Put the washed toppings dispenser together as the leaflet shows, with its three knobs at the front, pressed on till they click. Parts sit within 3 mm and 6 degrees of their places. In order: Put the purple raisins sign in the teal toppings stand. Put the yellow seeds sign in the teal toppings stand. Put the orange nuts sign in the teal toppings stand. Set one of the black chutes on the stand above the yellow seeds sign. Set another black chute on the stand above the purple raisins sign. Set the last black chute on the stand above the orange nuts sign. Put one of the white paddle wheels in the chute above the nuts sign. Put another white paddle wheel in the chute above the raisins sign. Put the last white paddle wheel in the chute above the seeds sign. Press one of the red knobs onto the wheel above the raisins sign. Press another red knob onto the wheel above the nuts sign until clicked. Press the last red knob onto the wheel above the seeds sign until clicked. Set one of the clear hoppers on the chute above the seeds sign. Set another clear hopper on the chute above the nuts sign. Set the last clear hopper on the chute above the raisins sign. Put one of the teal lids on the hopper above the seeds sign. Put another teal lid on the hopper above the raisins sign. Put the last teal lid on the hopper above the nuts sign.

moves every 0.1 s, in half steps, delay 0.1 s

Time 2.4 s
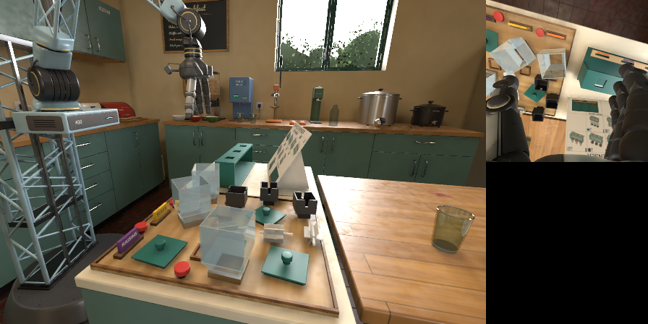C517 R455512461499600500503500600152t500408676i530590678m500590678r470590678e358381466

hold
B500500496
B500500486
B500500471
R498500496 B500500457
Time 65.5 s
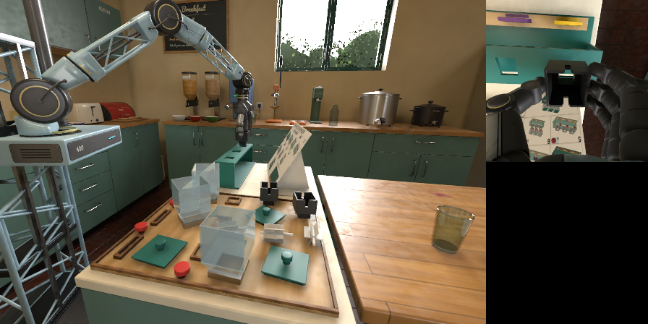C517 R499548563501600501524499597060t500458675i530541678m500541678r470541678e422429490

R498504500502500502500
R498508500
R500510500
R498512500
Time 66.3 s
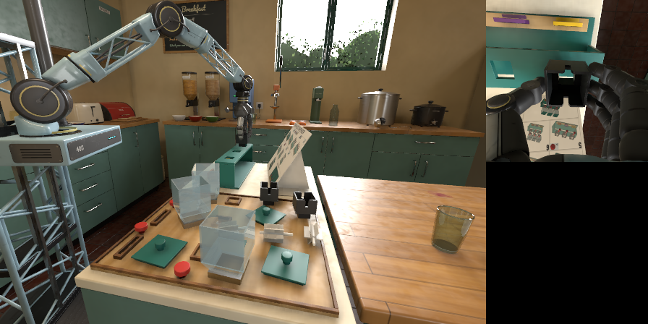C517 R499552563500600502524498597060t500458675i530541678m500541678r470541678e424431490

R500518498
R500516500
R500510500
R500504500
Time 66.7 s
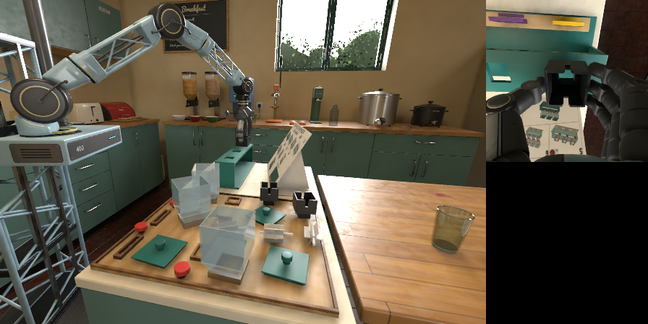C517 R499556563500600502524498597060t500458675i530541678m500541678r470541678e425432491

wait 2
Rt500514498i500492499m500492499r500492499
Rt500499500i500499500m500499500r500499500
Ri500501500m500501500r500501500
hold
Rt500500499i500501500m500501500r500501500
Rt500499500i500501500m500501500r500501500
Rt500496500i500505500m500505500r500505500
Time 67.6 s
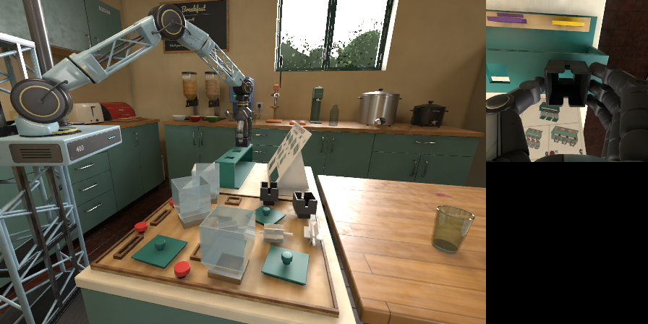C517 R499557563500600502524498597064t500455675i530543678m500543678r470543678e425433491

Rt500493500i500507500m500507500r500507500
hold
Rt500496500i500503500m500503500r500503500
hold
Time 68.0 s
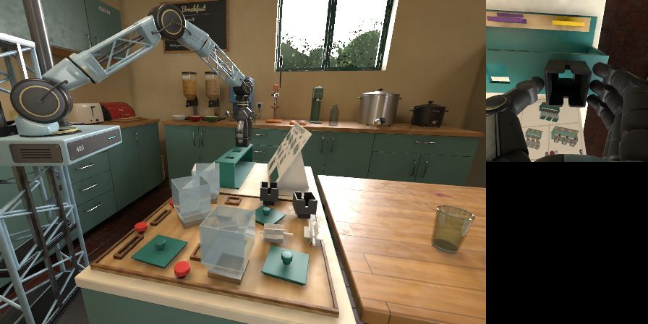C517 R499557563500600502524498597076t500449675i530549678m500549678r470549678e425433491

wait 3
R498470500t500498500i500503500m500503500r500503500
R500440496
R508416476500506500500i500502500m500502500r500502500
R517420451500512500500
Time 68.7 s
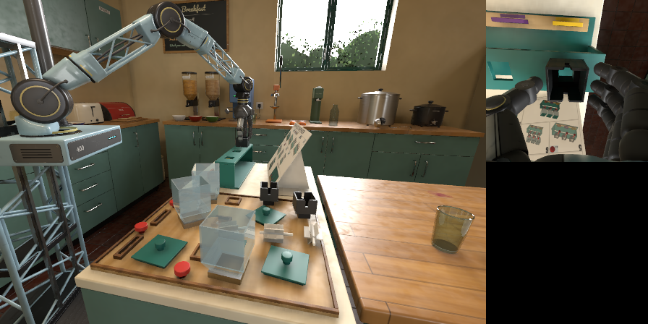C517 R499551563500600502524498597080t500448675i530551678m500551678r470551678e424430490

R528446422500522500500
R535474400500528502500
R540494387500532502500
R542498383498532502500
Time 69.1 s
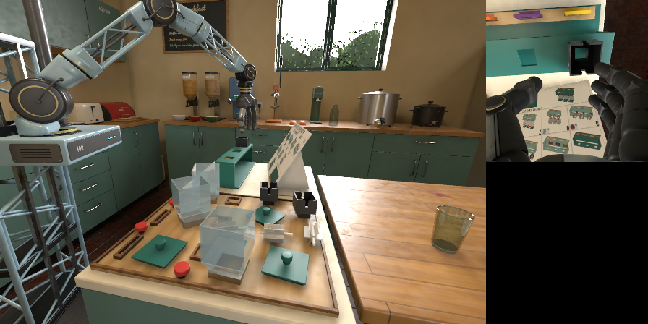C517 R504540549501600502536498593081t500447675i530551678m500551678r470551678e421422482

R540496385500532500500
R540496387500532500500
R542498383498532500500
R540494385498532502500
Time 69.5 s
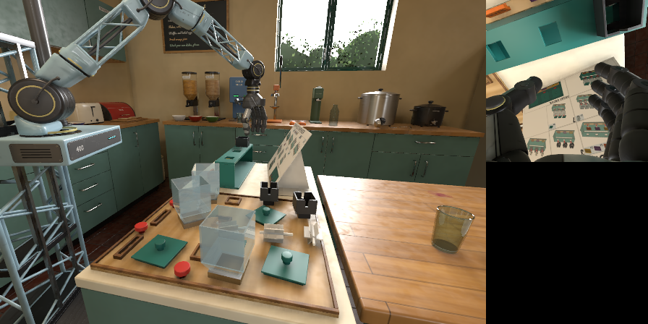C517 R512539526501600502556498583081t500447675i530551678m500551678r470551678e422419472

R540494387500530502500
R540496387500530500500
R540496385500532500500
R540496387498532500500
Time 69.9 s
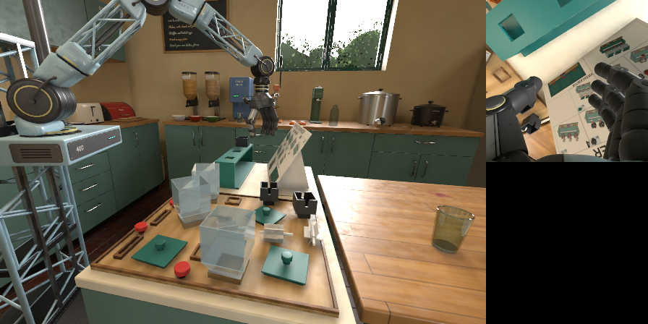C517 R520539503500600502573499568081t500447675i530551678m500551678r470551678e424418463

R540496385498532500500
R540496385500532500500
R540494385500532500500
R540496385500530500500
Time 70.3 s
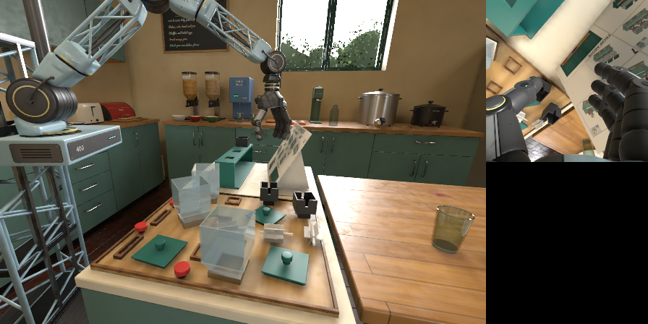C517 R529538480500600501587499550081t500447675i530551678m500551678r470551678e427418455

R540498389498530500500
R540496387498532500500
R540496385500532500500
R540500385500532500500
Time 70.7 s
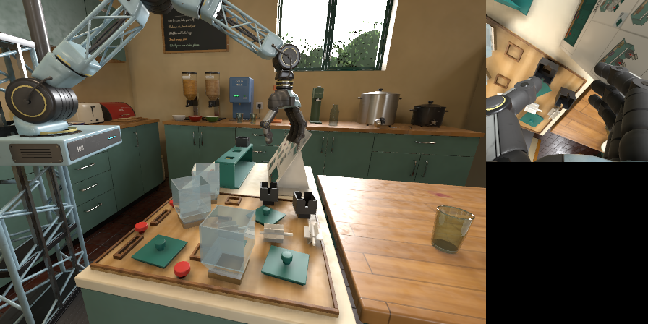C517 R537537457500600500595500530081t500447675i530551678m500551678r470551678e431421448

R538510388500530500500
R537524396498528500500
R533542406498526500500
R530558418500522500500
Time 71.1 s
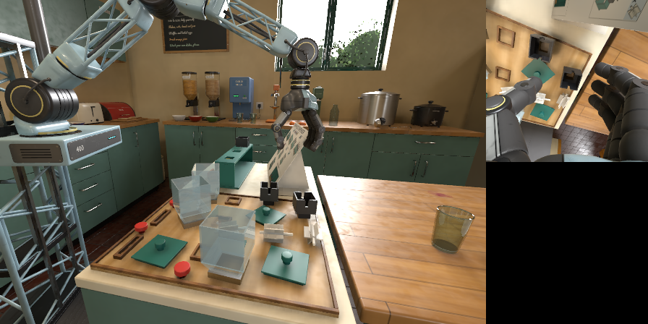C517 R545539435500600500600500509081t500447675i530551678m500551678r470551678e437428439

R522574437500518498500
R515586453498512498500
R510590473498508498500
R505590486
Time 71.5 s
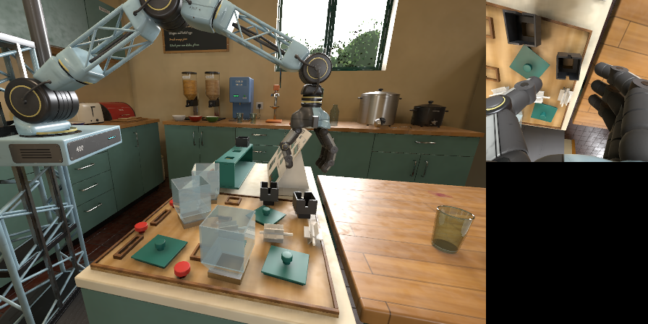C517 R550553421500600500600500496081t500447675i530551678m500551678r470551678e444438433

R502580494
R500566500500500500500
R500536500
R498514500
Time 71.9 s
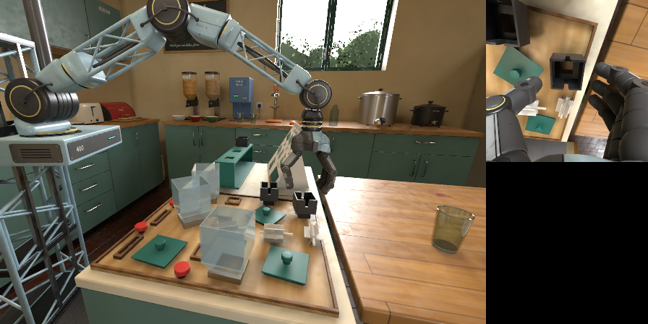C517 R551569419500600500600500494081t500447675i530551678m500551678r470551678e449447432

hold
hold
hold
R500518502
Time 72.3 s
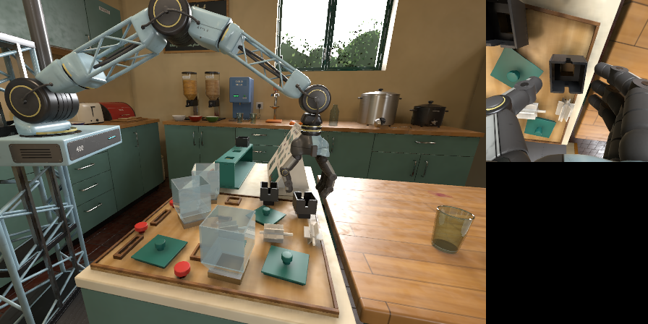C517 R550571419500600500600500494081t500447675i530551678m500551678r470551678e449447432

R500536502
R500548502
R500540500
R500522500
